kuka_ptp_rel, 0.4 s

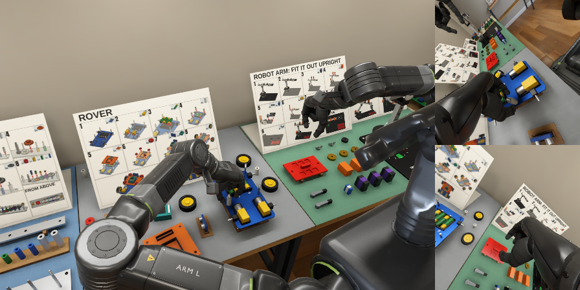R joints 130 42 -82 122 88 -99 85, 424 -130 243, 0 0 -100, 99 -11 0, 18, tips 15 24 124, 15 70 125, 7 43 74, -10 40 66, -21 39 59. L joints 118 52 -106 108 128 -57 -52, 436 128 81, 3 -2 -100, 11 99 -2, 16, tips 15 -25 124, 15 -69 126, 7 -44 70, -10 -41 63, -22 -40 57. Torso joints 185. Base. Camera -50 439 758, 67 -37 -64, -48 -88 0

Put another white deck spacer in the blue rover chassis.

R: GRIP(18.5)
L: PTP_REL {A1 0.24, A2 0.04, A3 0.23, A4 -0.05, A5 0.18, A6 -0.35, A7 0.14}
L: GRIP(16.2)
L: SET_middle({middle_x 0.5, middle_y 0.3, middle_z 2.6})
L: SET_ring({ring_x 0.1, ring_y 0.9, ring_z 2.3})
L: SET_little({little_x 0.5, little_y 0.5, little_z 2.2})
